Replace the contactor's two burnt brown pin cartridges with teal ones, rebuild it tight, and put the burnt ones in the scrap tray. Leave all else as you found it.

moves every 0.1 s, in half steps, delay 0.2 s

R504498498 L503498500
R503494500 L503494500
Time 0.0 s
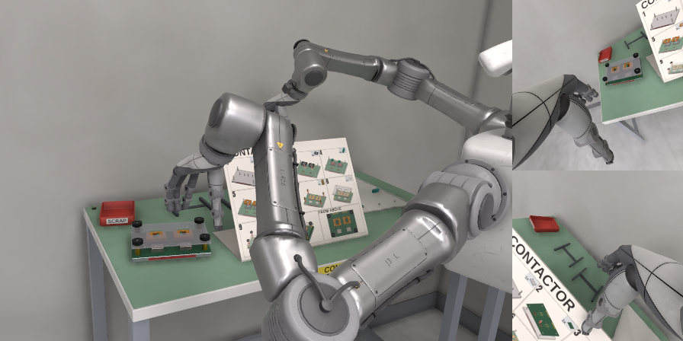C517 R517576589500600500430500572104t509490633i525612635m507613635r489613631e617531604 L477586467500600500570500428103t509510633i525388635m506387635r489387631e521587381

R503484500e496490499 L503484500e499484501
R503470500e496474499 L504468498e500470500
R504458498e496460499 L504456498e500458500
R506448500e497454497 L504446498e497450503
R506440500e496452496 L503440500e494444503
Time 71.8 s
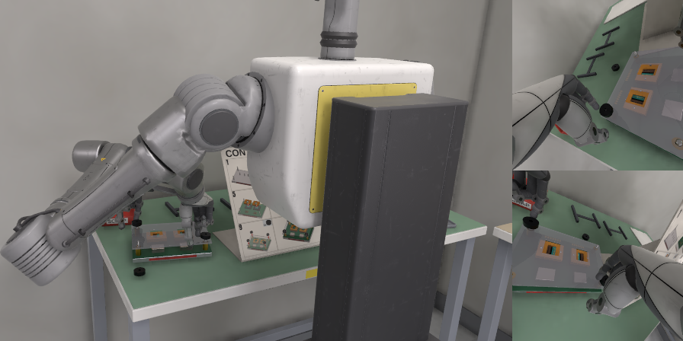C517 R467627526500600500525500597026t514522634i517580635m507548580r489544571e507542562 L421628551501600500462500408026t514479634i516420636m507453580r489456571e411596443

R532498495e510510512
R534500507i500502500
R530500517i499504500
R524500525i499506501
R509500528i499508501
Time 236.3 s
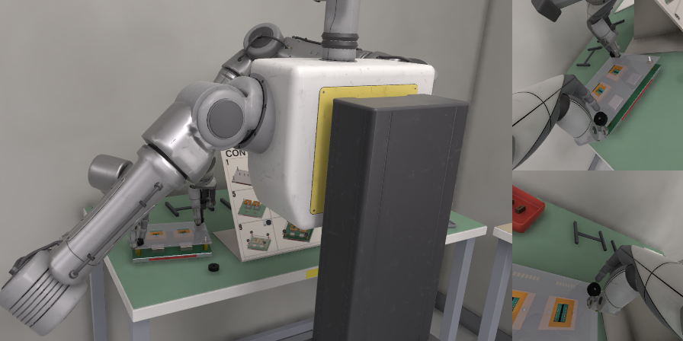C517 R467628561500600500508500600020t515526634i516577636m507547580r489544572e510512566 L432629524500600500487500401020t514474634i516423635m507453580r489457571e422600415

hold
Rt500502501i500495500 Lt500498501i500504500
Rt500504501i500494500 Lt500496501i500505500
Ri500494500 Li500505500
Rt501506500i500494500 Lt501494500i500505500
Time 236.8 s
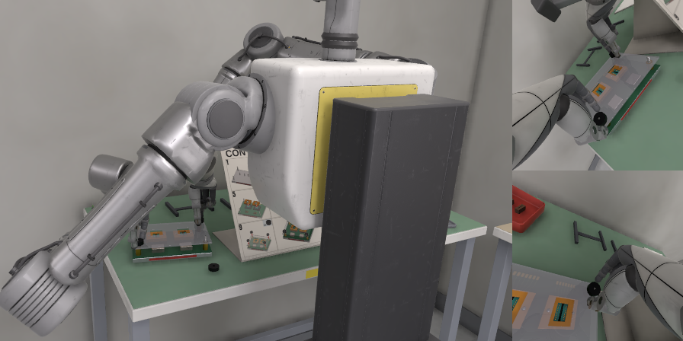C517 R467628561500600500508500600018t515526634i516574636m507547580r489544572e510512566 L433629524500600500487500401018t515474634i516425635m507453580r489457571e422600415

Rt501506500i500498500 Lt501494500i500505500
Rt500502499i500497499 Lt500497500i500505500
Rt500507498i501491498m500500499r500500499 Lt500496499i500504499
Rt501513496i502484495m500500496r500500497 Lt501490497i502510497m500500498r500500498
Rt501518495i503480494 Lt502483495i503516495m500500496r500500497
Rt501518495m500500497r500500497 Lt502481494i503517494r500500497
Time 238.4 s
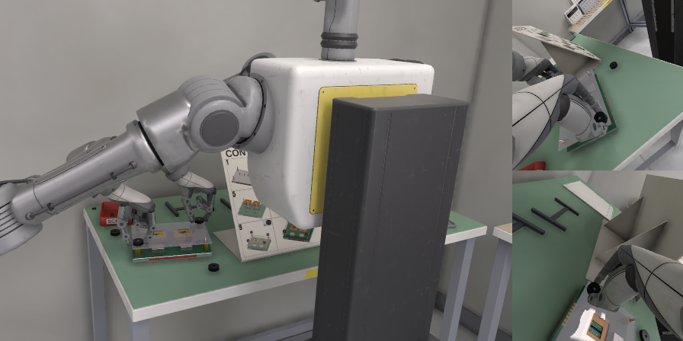C517 R467628561500600500594500533010t515532634i516569636m507548570r489545562e510532568 L432629524499600501405499469010t515468635i518432635m507452571r489455562e399577435

R503498500500592500500t501517495 L504498501497592500500e493478592
R503498500499548501500t501517495 L506498500497548500500
Rt501517495 L504496498
Rt501517495
Rt501517495
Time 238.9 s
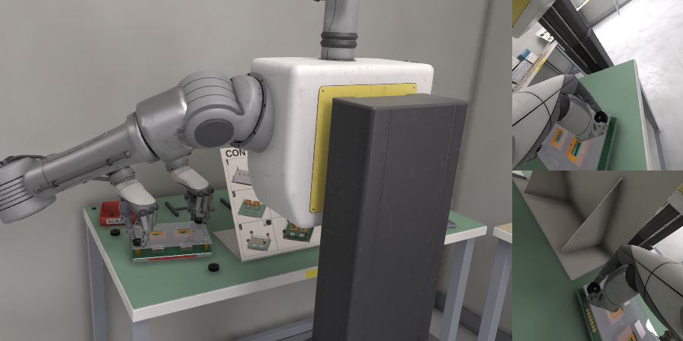C517 R467628561500600500583500444011t515532634i516569636m507549568r489546560e518542575 L432629524500600500417500556010t515468634i517431635m507451568r489453560e396573457

Rt500509498i501490498 Lt501490498i501509498
Rt500499500i500499500 Lt500501500i501500500
Ri500501500 Li500499500
Rt500499500
Lt500500499i500499500
Rt500499500i500500499 Li500499500
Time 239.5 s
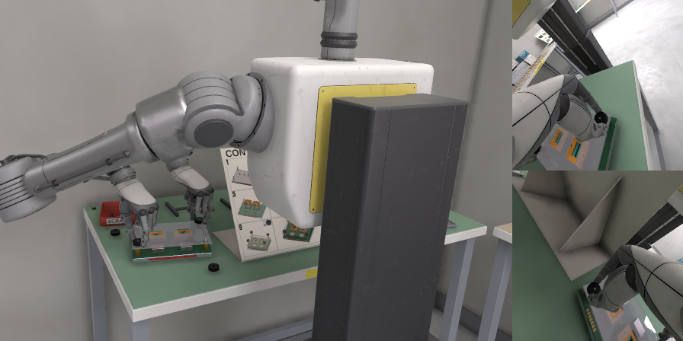C517 R467628561500600500582500443013t515531635i516571636m507549568r489546560e519542576 L432629524500600500417500556013t515470635i517430636m507452568r489453560e396573458

Rt499495499i500505499m500500501r500500501 Lt499504500i500495500m500500501
Rt499494499i500507499m500501504r500498505 Lt499505500m500501506r500502505
Rt499496500i500505500m500499506r500499506 Li499496500m500502508
Ri500501500m499500506r500499506 Lt500501500m500502508r500501506
R504498498500476500500m499500506r500499506 L503498500500480500500m499500506r500501506
R504498498500432500500m500500502r500499505 L504498498500444500500m500500502r500501505
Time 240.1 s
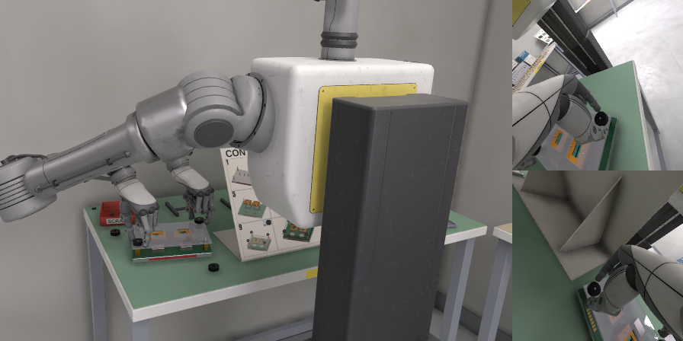C517 R467628561500600500582500443022t514525634i516578635m507549572r489545564e519542576 L433629524500600500418500557020t514475634i517425635m507453573r489455564e396573458

R503496497501396501500i500499500m500500502 L501500496500416500500m500500502r500501504
R501496496503384500500m500500502 L500498494501404501500m500500502
R503496497503382500500 L501498496501402501500
R506496500501382499500m500500502 L504498498503402500500
R504496501501382499500e482434478 L504498501503402500500m500499501
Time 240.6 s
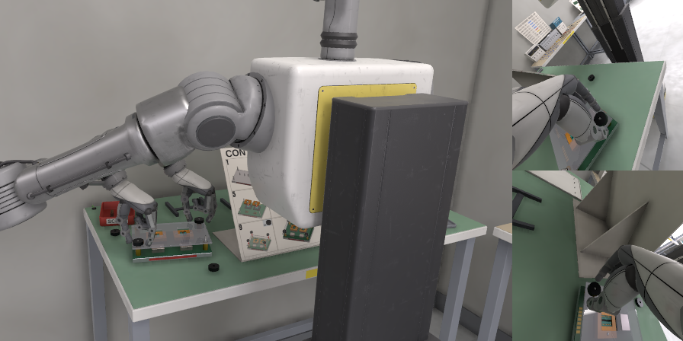C517 R467629561499600499600501501022t514525634i516577635m507548577r489544571e512535570 L432629524500600499400500509020t514475634i516424635m507454579r489456571e396573445

R503498500503382500500m500499502 L503498500503402500500
R503496500503382500500 L501498499503424500500
R503496500500382500500 L504496498503460500500
R503496500500408500500 L504498501
R504498498500454500500
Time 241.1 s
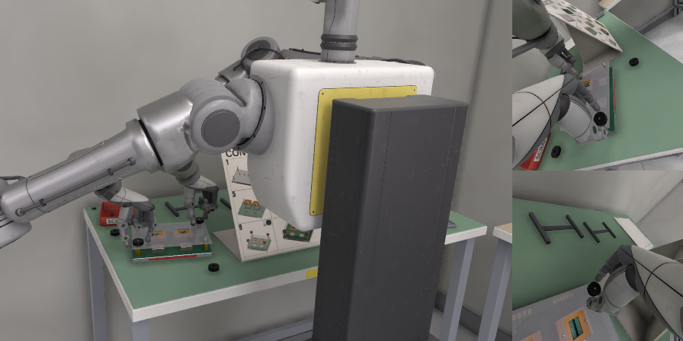C517 R467629561500600500548500588021t514525634i516577635m507547580r489544571e509519566 L433629523500600499425499434020t514475634i517424635m507453580r489456571e399574423

hold
R501498499500500500500
hold
hold
hold
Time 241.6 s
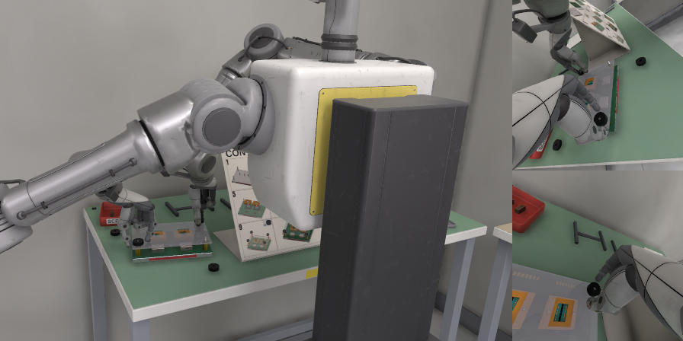C517 R467628561500600500508500600021t514525634i516577635m507547580r489544571e511512566 L433629524500600500429500430020t514475634i517424635m507453580r489456571e400575422

hold
hold
L501500499
hold
hold
Rt500503500i500498500 Lt501498500i500502500
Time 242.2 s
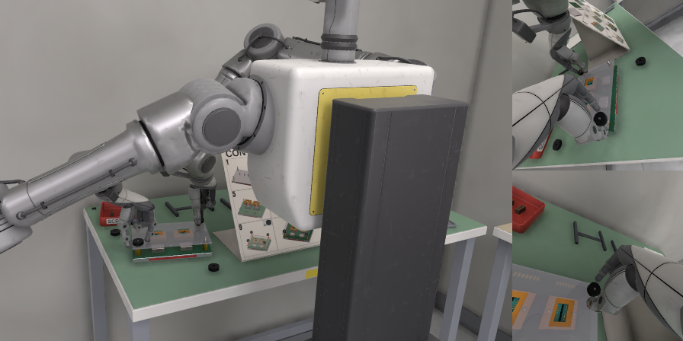C517 R467628561500600500509500600021t514525634i516577635m507547580r489544571e511512566 L433629524500600500428500430020t514475634i517424635m507453580r489456571e400575422

Rt501506500i500495500 Lt501495500i500505500
Lt501495500
Rt501505500i500495500 Lt501495500i500506500
Rt501505500i500495500 Lt500501500i500506500
Rt500500499i500495500 Lt500501500i500506500
Rt500504499i500496499 Lt500496499i500504499
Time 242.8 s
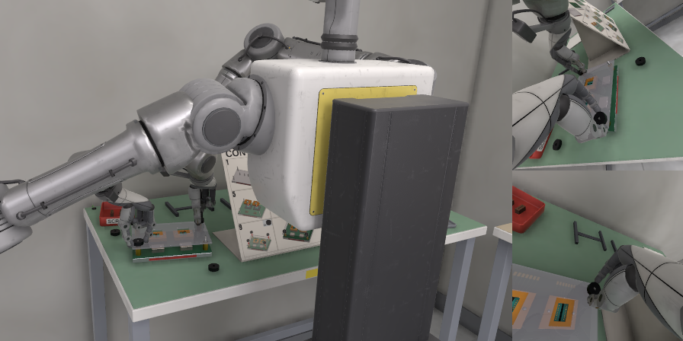C517 R467628561500600500509500600013t515530635i516572636m507547580r489544571e511512566 L433629524500600500428500430014t515471634i516428636m507453580r489456571e400575422

Rt501511497i502490497m500500497r500500498 Lt501489498i501510497m500500498r500500498
Rt501516496i502486496r500500497 Lt502483496i503515495m500500496r500500497
Rt501513497i502490497m500500496r500500497 Lt502482495i503517494r500500497
R503498500500506500500t501514496i501488496m500500497r500500497 L501498499500506500500t501485496i502514495m500500497r500500497
R503498500500542500500t501515496i502486496m500500497r500500497 L503498500500542500500t501491498i501509497m500500497r500500497
R503500500500582500500t501517495i502484495m500500497r500500497 L501498501500580500500t500494498i500507498m500500497r500500497
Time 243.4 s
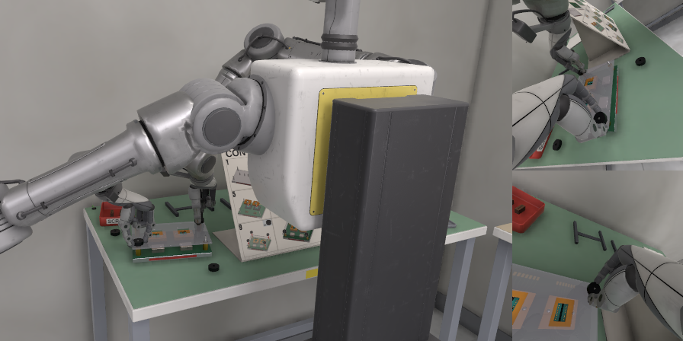C517 R467628561500600500509500600011t515531634i517570635m507547577r489544568e511512566 L433629524500600500428500430011t515469634i517431635m507453577r489456569e400575422

R501500501500602500500t501517495m500500497r500501497 L500498503500600500500t500492498i501509498m500500497r500500497
R503500500500606500500t501517495m500500497r500501497 L501498501499604501500t501490497i502510497m500500497r500499497
R503500500500608500500t501517495m500500497r500501497 L504498498499606501500t500489497i502512496m500500497r500499497
R504500498500608500500t501517495m500500497r500501497 L506498497497600500500t500487497i502515496m500500497r500499497
R503500497500608500500t501517495m500501497 L504498498497566500500t501485496i503516495m500500497r500499498
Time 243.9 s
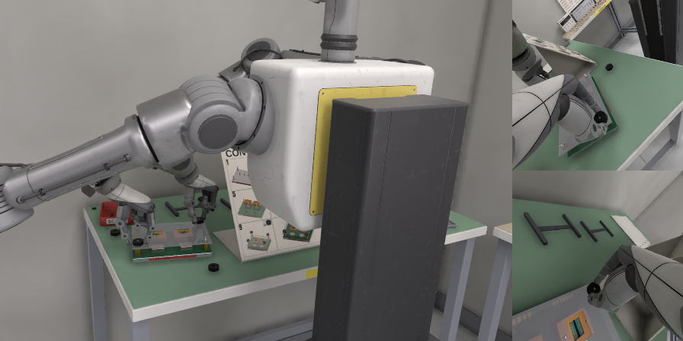C517 R467628561500600500568500573010t516532634i517569635m507547572r489545563e509523566 L432629524500600501401500486011t515469634i516431635m507452573r489456564e395571438

R504500498500608500500t501517495r500501499 Lt501484496i503517495m500499497
R503502497499608501500t501517495 L503498497t501486497i503514496r500498499
R503502500499602501500t501517495m500501499 Lt501485496i503516495
R503502500500568500500t501517495 Lt501484495i503517495
Rt501515496i501488497 Lt501483495
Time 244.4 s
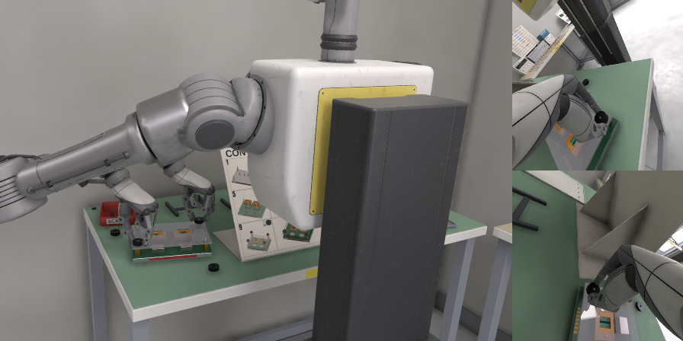C517 R467628561500600500600500496010t516532634i517569635m507548568r489546560e513537571 L433629524500600501406500533011t515469634i516431635m507452568r489454561e394572451

Rt500509498i500494499m500499501r500500501 Lt501483495i502516495
Rt500506498i500497499m500499503r500499503 Lt501483495
R501498499500500500500t500506499i500496499m500499505r500499504 Lt501483495
Lt501483495
Rt500506499m500500503r500499502 Lt501484495
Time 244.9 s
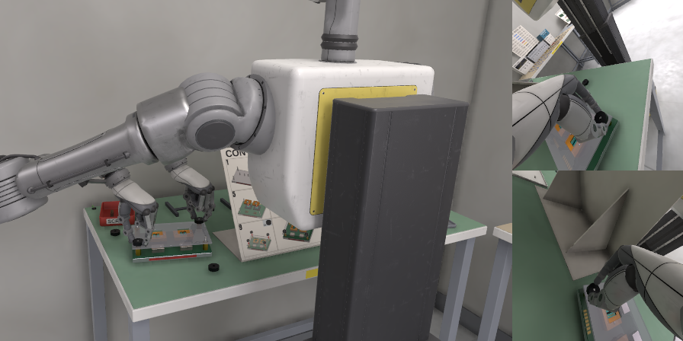C517 R467627561500600500591500458009t516533634i517568635m507548568r489546561e516540574 L433629524500600500406500533012t515469634i517431635m507451568r489453560e394572451

Rt500505499i501494499 Lt501484495
R504498498t500506498i501493498 Lt501484495
Rt500507498i501492498r500500499 Lt501483495
Rt500507498i501493498m500500499r500501499 Lt501483495
R503500500500500500500t500507498i501492498m500500498r500501498 Lt501483495
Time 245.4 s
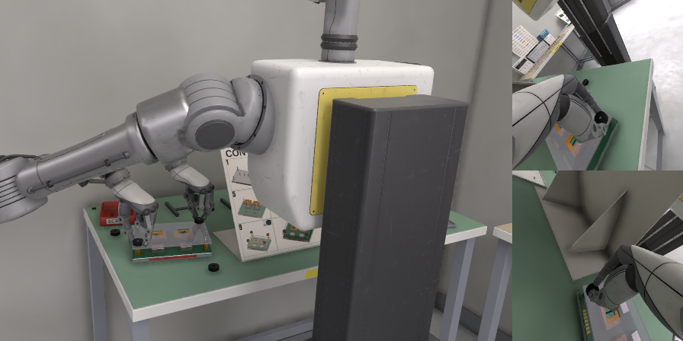C517 R467627561501600500591499458001t517539633i517565634m507548573r489544565e516540574 L433629524500600500406500533012t515469634i516431635m507451568r489453560e394572451

R504498498t500508497i501491497 Lt501483495
Rt501509497i502489497m500500498r500501498 Lt501483495
Rt501511496i502489496m500501498 Lt501483495
Rt501512496i502488496m500501498r500501498 Lt501483495
Rt501512496m500501498 Lt501483495
Rt501511496i502490496m500500499 Lt500491498i501509498
Rt499502499i500498499m499500502r500498504 Lt500499500i500501500
Rt498491501i499508501m499498508r500499506 Lt500501500i500499500
Rt498486501i499512501m499498510r500497508
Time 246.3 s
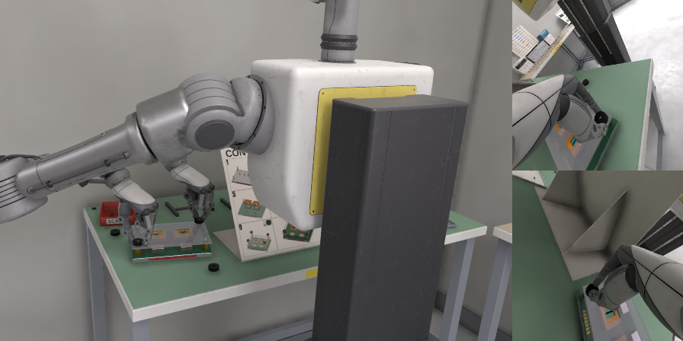C517 R467627561501600500591499458002t517538633i517564634m507549569r489546561e517540574 L433629524500600500406500533012t515470634i516431635m507452568r489453560e394572451

Rt497485501i499514501m500499507r500498507 Lt500501500i500499500
Rt499492501i500507501m500500504
Rt500498500i500502500r500500502 Lt499504500i500496500
Ri500499500 Lt499505500i500494500m500501505r500502505
Rt500501500 Lt499503500i500494500m500501506r500503507
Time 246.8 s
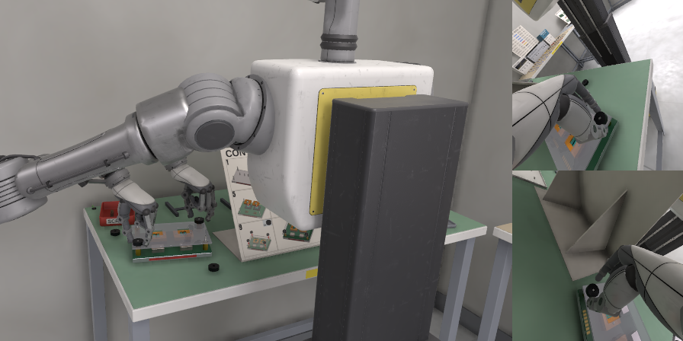C517 R467627561501600500591499458022t514524634i516578635m507547579r489543571e517540574 L432629524500600500406500533015t515472634i516429636m507452568r489453560e394572451

Li500497500m500500506r500503507
Lm499500507r500501506
Li500501500m499500506
Lm500501504r500500503
Lm500500502
